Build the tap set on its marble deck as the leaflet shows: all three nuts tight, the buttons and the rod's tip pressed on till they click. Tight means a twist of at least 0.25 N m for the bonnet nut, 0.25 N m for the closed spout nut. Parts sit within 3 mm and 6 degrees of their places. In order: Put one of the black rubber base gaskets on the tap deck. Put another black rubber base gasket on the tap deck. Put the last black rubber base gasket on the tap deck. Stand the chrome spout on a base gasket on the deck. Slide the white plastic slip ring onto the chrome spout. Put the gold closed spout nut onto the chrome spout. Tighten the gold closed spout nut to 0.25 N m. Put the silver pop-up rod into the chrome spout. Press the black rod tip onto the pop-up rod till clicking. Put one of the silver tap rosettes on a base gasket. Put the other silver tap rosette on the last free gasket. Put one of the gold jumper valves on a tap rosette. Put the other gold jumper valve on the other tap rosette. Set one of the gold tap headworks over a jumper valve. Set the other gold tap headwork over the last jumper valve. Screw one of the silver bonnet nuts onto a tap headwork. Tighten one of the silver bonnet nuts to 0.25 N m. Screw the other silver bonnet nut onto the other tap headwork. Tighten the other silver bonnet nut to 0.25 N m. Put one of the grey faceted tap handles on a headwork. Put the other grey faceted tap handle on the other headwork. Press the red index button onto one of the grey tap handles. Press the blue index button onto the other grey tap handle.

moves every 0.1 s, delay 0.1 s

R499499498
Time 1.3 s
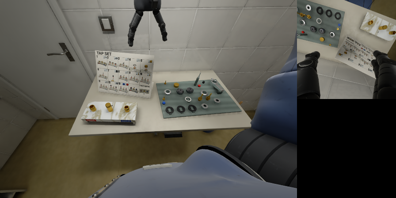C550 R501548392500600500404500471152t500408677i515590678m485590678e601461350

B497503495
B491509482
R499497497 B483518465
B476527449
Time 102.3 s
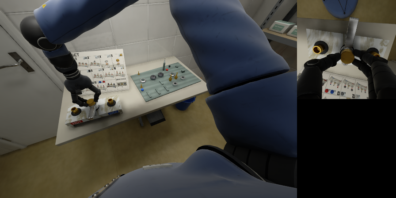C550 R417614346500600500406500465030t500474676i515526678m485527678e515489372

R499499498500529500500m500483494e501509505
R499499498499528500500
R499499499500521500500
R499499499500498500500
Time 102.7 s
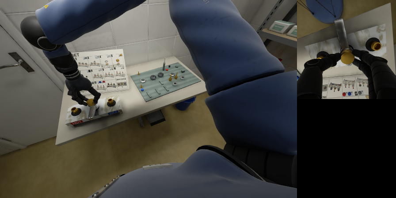C550 R417614346499600500400499503030t500474676i515525678m485528678e515493374

hold
hold
hold
hold
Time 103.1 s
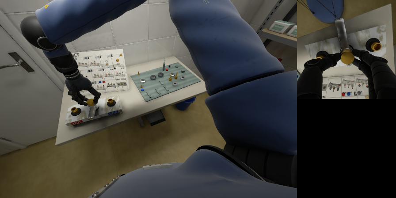C550 R417614346500600500400500497030t500474676i515526678m485527678e515493374

Rt500517494i500489497m500485496
Rt500507498i500495499m500494499
Rt500499500i500501500m500501500
Rt500498500i500502500m500502500
Rt500497500i500503500m500503500
Rt500497500i500504500m500504500
Rt500494500i500506500m500505500
Rm500503500
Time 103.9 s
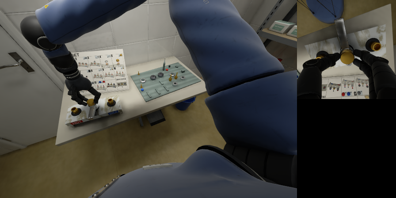C550 R417614346499600500400499497037t500470676i515529678m485531679e515493374

Ri500503500
hold
hold
R500490499
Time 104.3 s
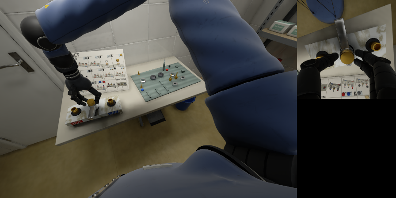C550 R417614346499600500400499497046t500465676i515534678m485534679e515493374

R500480500e504487495
R506474505
R514474513t500502500i500497499m500496499
R526485526500499500500t500511500i500488499m500488499
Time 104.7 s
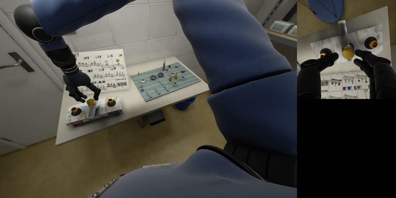C550 R419607347499600500400499497046t500465676i515534678m485534679e518488373

R536499537t500512500i500488500m500487500
R543505545500498500500t500501500i500499500m500499500e548503511
R545502546500497500500t500507498i500495499m500494499e551500508
R546498546500496500500t500501500i500499500m500499500e552500506
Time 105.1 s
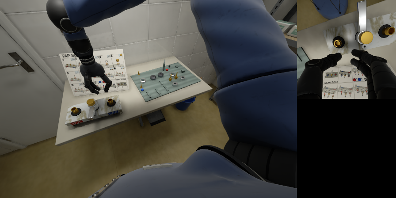C550 R434606363499600500400499495029t500473677i515525678m485525678e535487376

R545497544500495500500t500510497i500492498m500492498e550502504
R546498546501495501500t500514496i500489497m500488497e549502502
R545498546501494501500t500499501i500500501m500499501e547503501
R545498546500494501500t500499501i500500501m500500501e544504500
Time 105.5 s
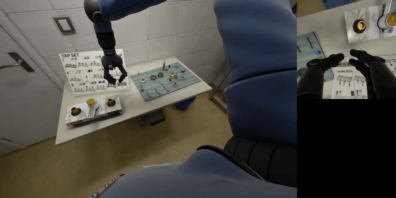C550 R453605383497600499401497488009t500485673i515517676m485516676e557487377

R546498546500494500500t500493503i500504502m500506502e541504498
R545497546500493500500e539504497
R545497545500493501500e535504496
R546497547500493501500m500501500e533504495
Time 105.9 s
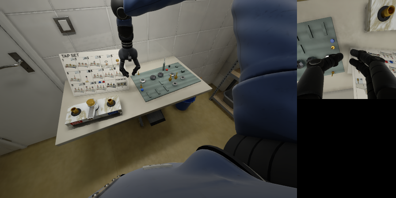C550 R472605402496600497403495478019t500479676i515520678m485520678e574489377

R546498546501493501500e529506496
R546498546501493500500e525505496
R546498546500494500500e521505497
R545498545500494500500e516504497
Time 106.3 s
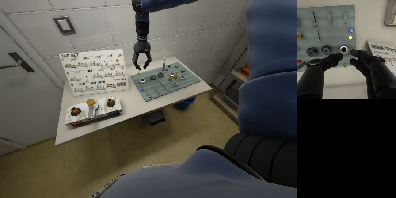C550 R492604422494600496405493468019t500478676i515520678m485521678e588490374

R544497545500494500500e512504498
R545497546501495500500e509504499
R546497546500495500500e505505501
R545498545500496500500e501505502
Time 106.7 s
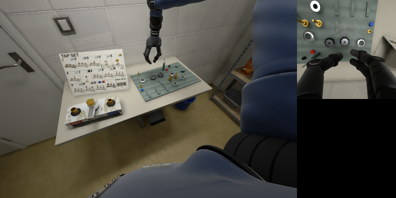C550 R511604441493600495408491461019t500478676i515520678m485521678e594491373

R545498546501497500500e496505504
R541498542501498499500
R535499535501498499500
R527499527
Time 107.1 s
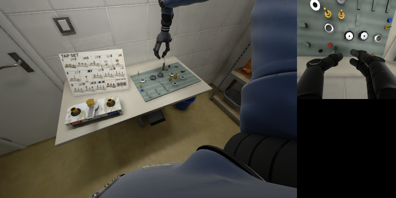C550 R529604460492599493410490457019t500478676i515520678m485521678e594492373

R520500519
R510499509
R503499503
hold
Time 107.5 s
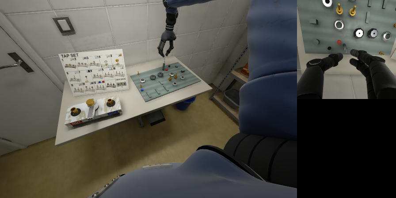C550 R536604467493600494411491456019t500478676i515520678m485521678e592494375

hold
hold
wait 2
R498498498
hold
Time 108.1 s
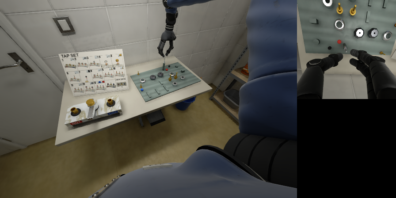C550 R536604467493600494411491456019t500478676i515520678m485521678e592494375

R499498498
hold
hold
R500507498
R500516498
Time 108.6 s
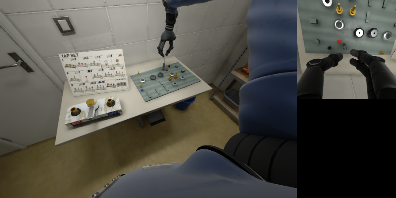C550 R536604467493600494411491456019t500478676i515520678m485521678e592494375

R500519498499500500500
R500515498e502521508
R500510498e504520507
R500506498t500504500i500497500m500496500e502513504
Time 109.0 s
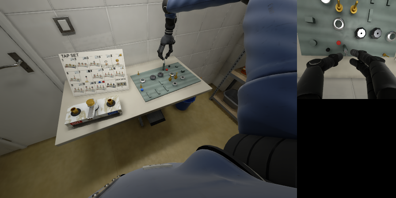C550 R536612467493600493411491456019t500478676i515520678m485521678e593499377

Ri500496500m500495500
Rt500504500i500496500
R499498499t500504500i500496500m500495500
Rt500504500i500496500m500495500
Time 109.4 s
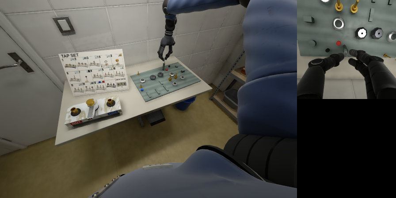C550 R536613467493600494411491456011t500482676i515517678m485516678e594502377

Rt500504500i500496500m500495500
Rt500504500i500496500m500495500
Rt500504500i500496500m500495500
Rt500504500i500496500m500495500
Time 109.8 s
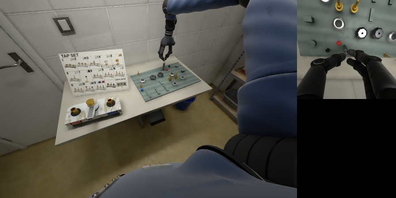C550 R536613467493600493411491456002t500487676i515512678m485511678e594502377

Rt500504500i500496500
Rt500501499i500499499m500499499
Rt500503498i500497498m500498498
Rt500503498
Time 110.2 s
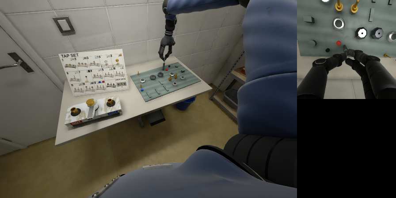C550 R536613467493600493411491456000t500489676i515510678m485507678e594502377

R499497498t500504499i500496499m500498500
R499493498
R499479499m500499500
R500466499m500498499
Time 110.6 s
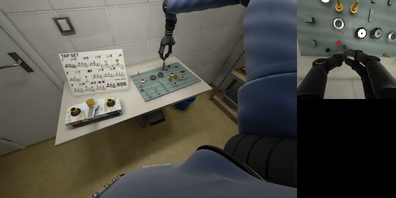C550 R536612467493600493411491456000t500490676i515510678m485505677e594501377

R499457499i500495498
R499456499t500504498
R499461499e488484496
R500469499e489487497
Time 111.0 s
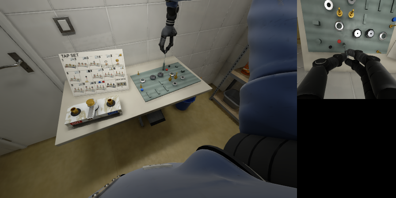C550 R536595467493600494411491456000t500490676i515510678m485505677e592494375

R500478499e490492499
R497486497
R487493488
R476496477
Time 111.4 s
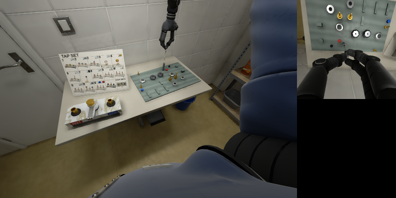C550 R536588467493600494411491456000t500491676i515510678m485505677e590489373

R464498466
R456498460500501500500e503499498
R450498455e500497498
R448497453e497499500
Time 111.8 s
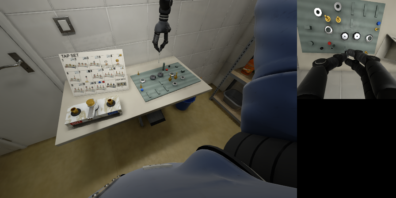C550 R520587453493600494410491457000t500491676i515510678m485505677e592487371

R448498453499501501500e494500502
R448499453499502501500e490501503
R448499453499502501500e485495501
R447499452499502501500e479487499
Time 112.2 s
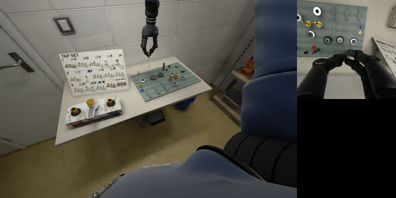C550 R499587434493600494409491458000t500491676i515510678m485505677e590485371

R447498452499502501500e477488500
R447498452500502501500e476495503
R449499453500502501500e476502506
R449498453499502501500e473502506
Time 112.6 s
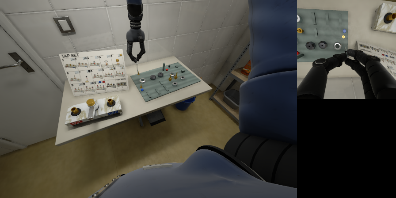C550 R478587415493600495408492461000t500491676i515510678m485505677e581480371

R448498453499503501500e469501506
R448498453e466502506
R447499452499502500500e463502505
R448499452499502500500e461502504
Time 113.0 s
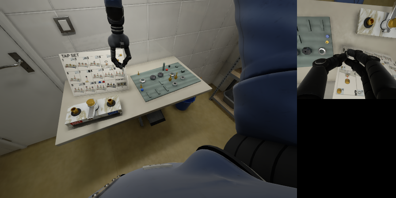C550 R456587395493600495407491464000t500491676i515510678m485505677e568479372

R448499453e460501502
R448498453499501501500e459501501
R448499453499501501500e456502499
R449498453500501501500e455503498
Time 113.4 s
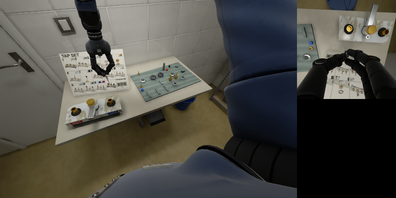C550 R435587376493600495406491466000t500491676i515510678m485505677e550479373

R453499457500501501500e457504497
R460499463e462503496
R470499472e472503496
R478498479e479503497
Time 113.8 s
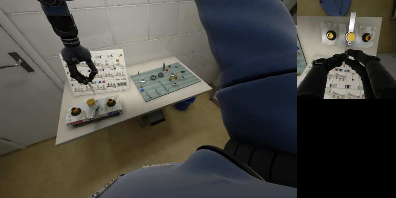C550 R417587360493600495406491467000t500491676i515510678m485505677e532479371

R489498489
hold
hold
hold
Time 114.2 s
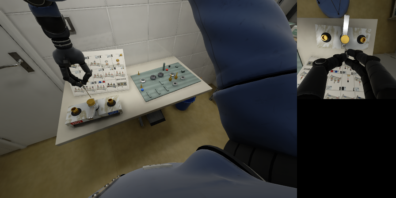C550 R413587356492600495406491467000t500491676i515510678m485505677e527479369

hold
hold
R499500498
R500503498t500503499i500495498
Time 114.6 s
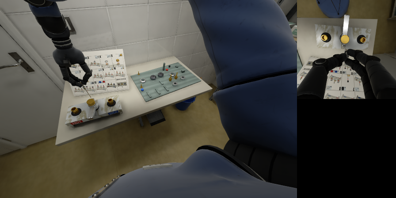C550 R413587356492600495406490467000t500491676i515510678m485505677e527479369

R501504498499500500500
R502504497
R502504497499500501500
R501505497
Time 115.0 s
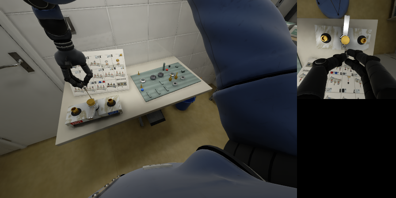C550 R414589356492599494406490467000t500490676i515510678m485505677e527480370

R500505499
R499505499
R499505499500500501500
R500505499
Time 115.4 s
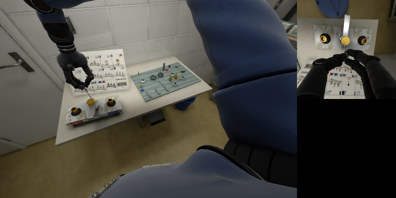C550 R414592356491599493406489467000t500490676i515510678m485505677e528482372

R501505499
R501505498
R500505498
R500505499500500501500
